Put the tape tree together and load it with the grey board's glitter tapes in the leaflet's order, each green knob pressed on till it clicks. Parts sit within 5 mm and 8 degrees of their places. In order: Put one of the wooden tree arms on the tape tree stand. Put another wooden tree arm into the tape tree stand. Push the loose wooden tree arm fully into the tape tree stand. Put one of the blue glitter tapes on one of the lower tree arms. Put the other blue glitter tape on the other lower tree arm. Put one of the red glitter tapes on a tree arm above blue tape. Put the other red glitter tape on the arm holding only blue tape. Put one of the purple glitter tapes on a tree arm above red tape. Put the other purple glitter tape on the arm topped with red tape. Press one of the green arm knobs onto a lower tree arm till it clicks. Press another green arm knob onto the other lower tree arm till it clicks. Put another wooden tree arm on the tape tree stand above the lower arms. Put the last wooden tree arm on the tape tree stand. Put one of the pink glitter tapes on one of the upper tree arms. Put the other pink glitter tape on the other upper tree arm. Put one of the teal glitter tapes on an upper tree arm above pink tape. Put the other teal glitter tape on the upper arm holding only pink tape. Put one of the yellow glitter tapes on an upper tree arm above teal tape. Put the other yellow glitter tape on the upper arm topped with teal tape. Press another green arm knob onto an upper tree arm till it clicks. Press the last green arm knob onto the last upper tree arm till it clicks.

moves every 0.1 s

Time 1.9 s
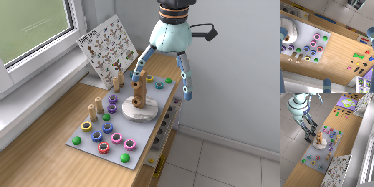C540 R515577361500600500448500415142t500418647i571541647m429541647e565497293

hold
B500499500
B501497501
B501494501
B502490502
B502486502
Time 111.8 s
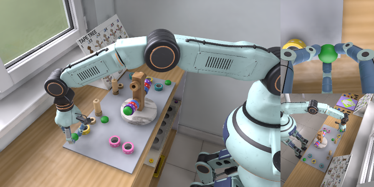C540 R432662385499600491416494446028t500479646i520511646m481511646e514573391

R515466529486505502500t500526484i465481474m534481475
R520465534485505501500t500527484i465480473m535481474
R522466536485505501500t500527484i464480472m536480473
R524468539485505501500t500528483i463479470m537479471
R526470540486505501500
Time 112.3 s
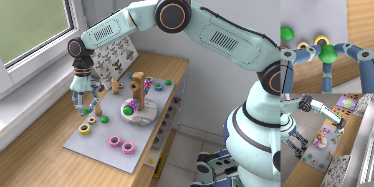C540 R443643404493594466412478458028t500480645i520511646m480511646e523551408

R528473540486505501500
R530477540486505501500
R532479542485506501500
R533482541485505501500
R535486540486505501500
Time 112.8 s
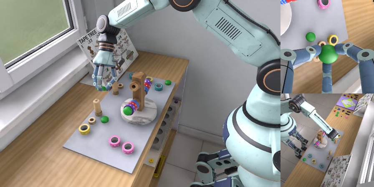C540 R460632425486581443409467475027t500480645i520511646m480511646e535541424

R537489540486505501500
R538492540485505502500i462479470m538480470
R539497539485505502500
R541501539485506501500
R541505536485505501500
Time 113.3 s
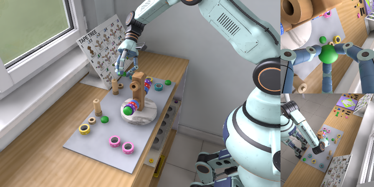C540 R481629446477563426409460495027t500480645i520511646m480511646e545541440

R542510534484505502500
R543514533484506502500
R543518530483506502500
R541521526483506502500
R536523521485505501500
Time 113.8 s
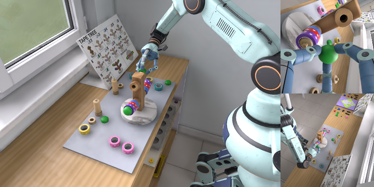C540 R503637462466537414411458518027t500480645i520511646m480511646e555555459

R531522516488504501500i461480469m538480470
R522518510493503501500
R514513506497501500500
R507507502
hold
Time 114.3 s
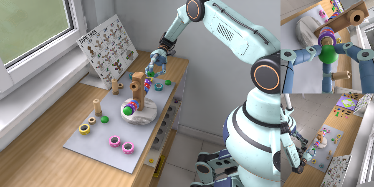C540 R512644466462528412412460525027t500480645i520511646m480511646e561565466

R500500500
hold
R499500499
R496503491
R492507484501500500500
R492507483
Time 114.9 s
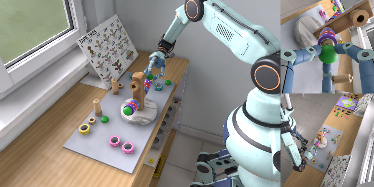C540 R509646462463529412412459524027t500480645i520511646m480511646e559564465

R494504487i461481469m539481469
R496503490
R497503492
R498502495
hold
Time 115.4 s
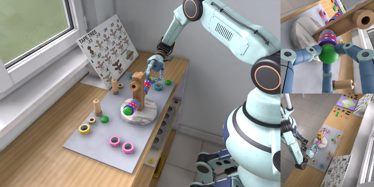C540 R508647457463529412412459524027t500481645i520511646m480511646e557563463

hold
hold
R499500498
R498501496
R498502495
R497502495
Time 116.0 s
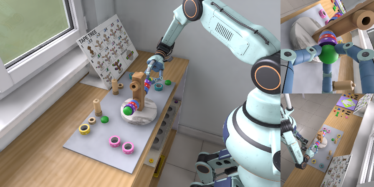C540 R507647456462529412412459524027t500481645i520511646m481511646e556563463

R497502495
hold
Rt500526485i460482470m538481470
hold
Rt500520490i468485480m531485480
Rt500507497i488494495m512494495
Rt500499500i501500500m499500500
Rt500497500i502501500m498501500
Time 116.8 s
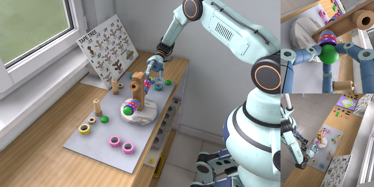C540 R507647456462529412412459524030t500480645i522512646m480512646e556563463

Rt500495500i503502500m496502500
Rt500483501i512508500m485508501
Rt500480501i514509500m482510502
R499501497t500487501i511507500m481511502
Rt500496501i503502500m493504501
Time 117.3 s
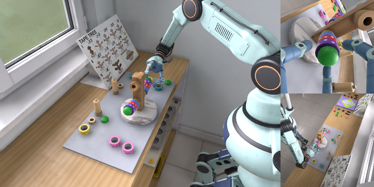C540 R507648455463529412412459524064t500461646i535520647m465520646e556563462

Rm501500500
Ri498499500
hold
R500500501
R503497508m501499500
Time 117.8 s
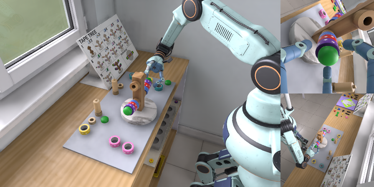C540 R507648456463529412412459524063t500461647i534520647m466520646e556563463

R506494516501500500500
R506491523505500498500
R503488527510500495500
R493486527514500494500
R483487524517500493500
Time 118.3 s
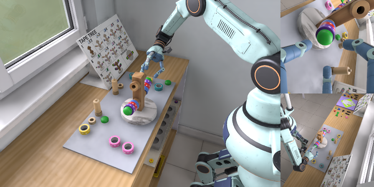C540 R507642469465546418409462517062t500461647i534520647m466519646e559559463

R475489519518500493500
R471491513517500493500
R468493507517500492500
R467496503518500492500
R468498499518500493500
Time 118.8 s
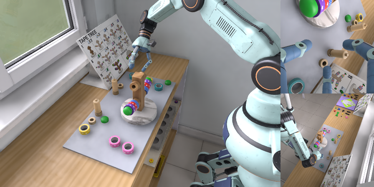C540 R490639474474574438404472506062t500461647i534520647m466519646e552551454

R469499496518500493500
R470500493517500493500
R470501491517500493500
R472503489518500493500
R474503488519500493500
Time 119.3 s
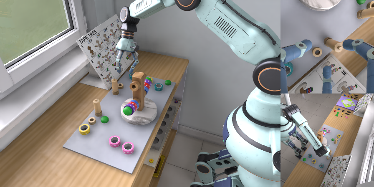C540 R475641471485593465401484498062t500461647i534520647m466519646e543546442

R477503487518500493500
R478504488517500493500
R482504489516499493500
R486504490516499493500
R491502493513500495500
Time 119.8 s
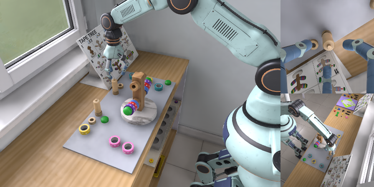C540 R466643466498600494400497494062t500461647i534520647m466519646e536545431

R495501495509500496500
R498501498505500498500
hold
hold
hold
R500508501t500505500i496497500m504498500
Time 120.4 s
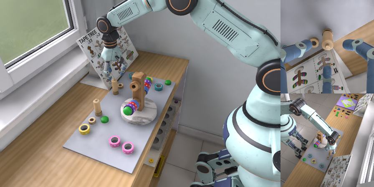C540 R465643465500600501400500494062t500461647i534520647m466519646e534545427

R500518501
R499528501t500505500i496497500m504498500
R499532501t500501500i498499500m501499500
R500530500t500507498i491495498m508495498
R501524500t500501500i498499500m502499500
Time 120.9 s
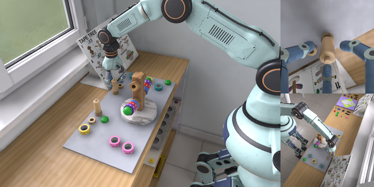C540 R464657466500600500400500494050t500467646i529516646m471517646e531552429

R501517500t500506498i493496498m507496498
R500509500t500498501i503502501m498501501
R500504500
hold
hold
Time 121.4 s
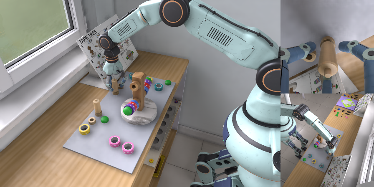C540 R465662466500600501400500494049t500468647i528516647m472516646e530555430

Rt500499500
Rt500506500i495497500m505497500
Rt500512500i489494500m510494500
Rt500512500i489494500m510494500
Rt500510500i490494500m510494500
Rt500508497i489494495m511494496
